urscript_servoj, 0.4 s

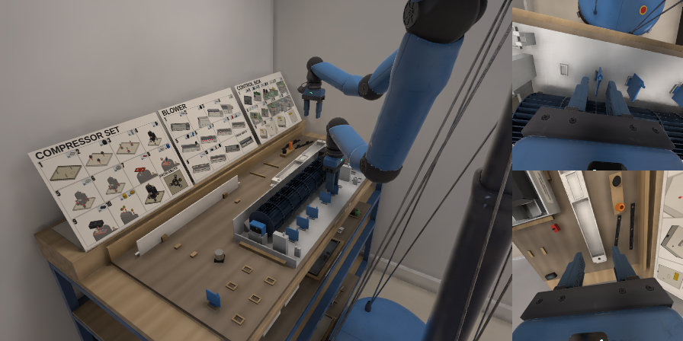R joints 24 38 65 0 -104 70, 603 -443 203, 0 0 -100, 100 -7 0, 51. L joints -50 11 83 0 -94 49, 355 -108 61, 0 0 -100, 1 100 0, 34. Torso joints 806. Base. Camera -1 909 666, 50 -73 -46, -83 -56 -2
servoj([0.4114, 0.6697, 1.1354, 0.0019, -1.8102, 1.2282]) # right
rq_move(117) # right
servoj([-0.8673, 0.1894, 1.4460, -0.0013, -1.6334, 0.8619]) # left
rq_move(163) # left
set_torso([0.806])
set_base([0.000, 0.000, 0.0000])

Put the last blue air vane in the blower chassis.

servoj([0.4106, 0.6690, 1.1375, 0.0016, -1.8113, 1.2289]) # right
servoj([-0.8156, 0.1322, 1.6765, -0.0009, -1.8075, 0.8102]) # left
set_base([0.000, 0.000, -0.0002])
